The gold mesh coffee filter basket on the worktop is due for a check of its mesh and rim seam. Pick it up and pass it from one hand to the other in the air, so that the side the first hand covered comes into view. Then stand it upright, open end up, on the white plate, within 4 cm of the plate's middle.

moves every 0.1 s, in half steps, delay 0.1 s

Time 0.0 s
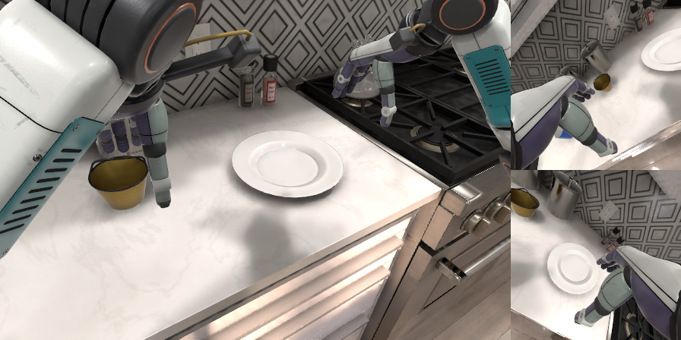C538 R548569390500600499448501586093t515490622i521603619m504605623r487605619l472601598e619579364 L471559332499600500552501415093t515510622i521397619m504395623r487394619l472398598e441563262

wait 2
Li501500500r500508502l500502501
Li502500500m501500500r500536501l501519507
Lm502500500r501558485l504543503
Li502500500r503562465l509561482
Lr504541461l509550468
Lr503518471l507528470
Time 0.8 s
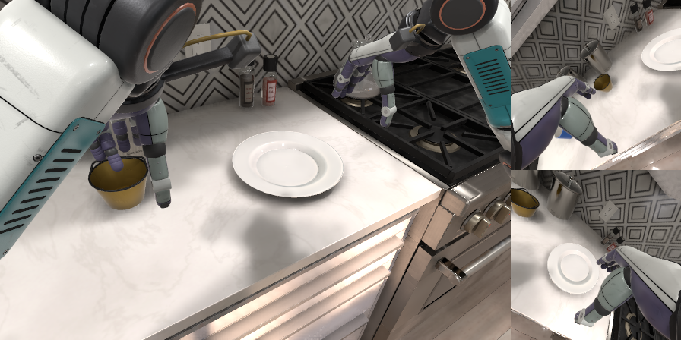C538 R548569390500600499448501586093t515490622i521603619m504605623r487605619l472601598e619579364 L471559332499600500552501415093t515510622i524397619m506395623r489459600l477451597e441563262

Lr501503488l503508483
Lr500501495
L498500501t500496500i500503501m500504500r500501497l501500497
L495502504500502500500t500493500i500506502m500507500r500501497e496494491
L488508512501504502500t500490500i500509503m500510500l501500499e491492480
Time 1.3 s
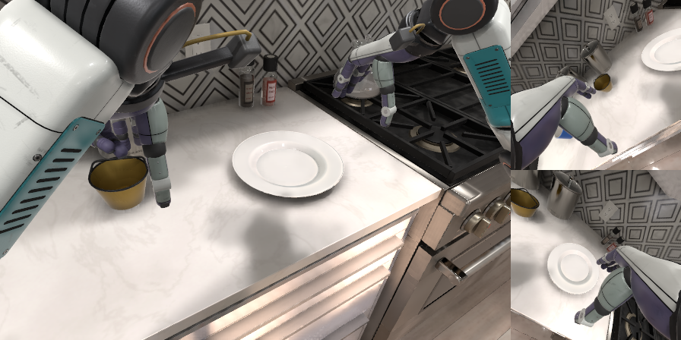C538 R548569390500600499448501586093t515490622i521603619m504605623r487605619l472601598e619579364 L471559332499600500552500415093t515508622i524398620m506397623r491468580l481467571e441563261

R501498497 L479512518503508501500t500489500i500508502m500511500e491490474
L472516525503510501500t500489500i500509502m500511500e489490470
L466518532503512503500t500488500i500509501m500511500e492498477
L462524537504516505500t500490500i500510501m500511500
L457530541506518504500t500492500i500511500m500512500
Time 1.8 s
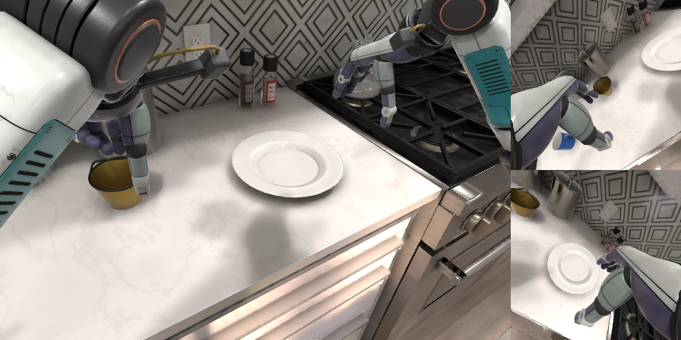C538 R548569389500600499448501586093t515490622i521603619m504605623r487605619l472601598e619579364 L465563338498600502545503411068t515493622i524410623m506412623r491468578l482467570e439561256

L452532545506520504500t500494500i500511500m500512500
L451534548507522506500t500495500i500510500m500505500
L452538550507522506500t500495500i500505500m500504500
L450538550507524506500t500494500i500504500
L451538548509526505500t500500499m500504499
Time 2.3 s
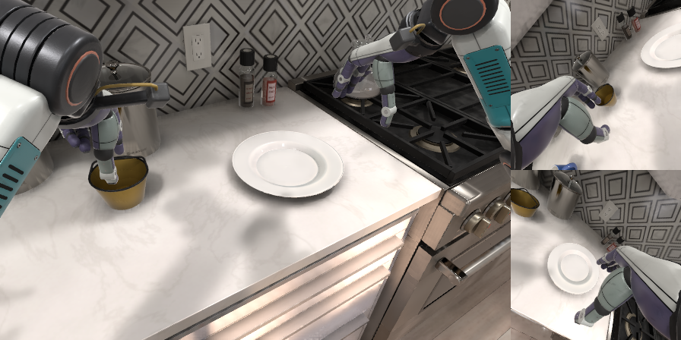C538 R548569390500600499448501586093t515490622i521603619m504605623r487605619l472601598e619579364 L452572351495600507526509404043t515483622i524425623m506425623r491468578l482467570e439567255

L452542545509526505500t501489497i499509499m500509498r500501496l501501497
L455544542507526506500t500502500i499500500m501500500r500500499l501500500
L459544540507526506500t500499500i500499500l500500501
L462544538510526507500t499502501r500500501
L467544534510526507500
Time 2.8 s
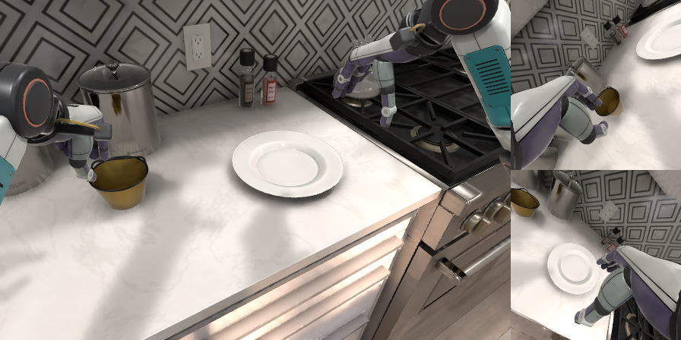C538 R548569390500600499448501586093t515490622i521603619m504605623r487605619l472601598e619579364 L439584364493599515501515401035t515479621i523429623m506429622r491469577l482468570e441573258

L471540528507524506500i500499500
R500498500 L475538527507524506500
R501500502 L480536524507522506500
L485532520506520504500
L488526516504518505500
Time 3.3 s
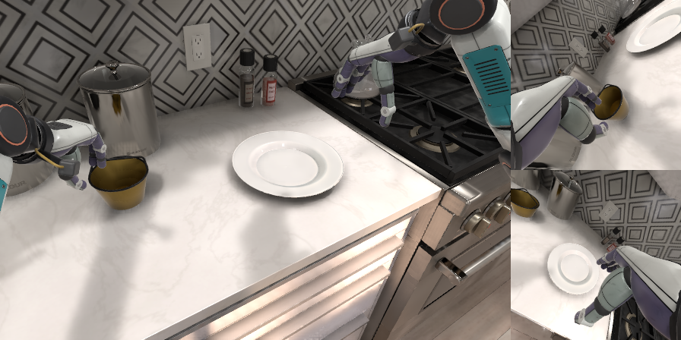C538 R548569390500600499448501586093t515490622i521603619m504605623r487605619l472601598e619579364 L430597373492597524475522406036t515478622i524427623m507427623r491469578l481468570e445579265

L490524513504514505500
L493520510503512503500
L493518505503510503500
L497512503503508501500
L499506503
